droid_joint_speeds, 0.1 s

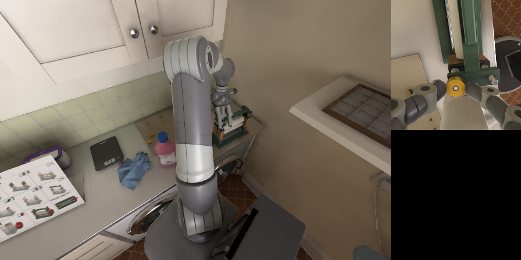R joints 37 32 -32 96 -1 68 116, 330 -490 229, -3 1 -100, -88 48 3, 24, tips 0 -25 176, 30 96 176, 0 23 178, -30 95 176. Torso joints 905. Base. Head -49 49. Camera -8 98 861, 43 -49 -76, -75 -66 0

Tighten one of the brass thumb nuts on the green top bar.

[0.25, -0.12, 0.39, 0.05, -0.26, -0.14, -1.58, 0.80, 0.000, 0.000, 0.000, 0.000, 0.000, 0.000, 0.000, 0.009, 0.001, 0.000, 0.000, 0.000, 0.000, 0.000, 0.000, 0.00, 0.00, 0.00]
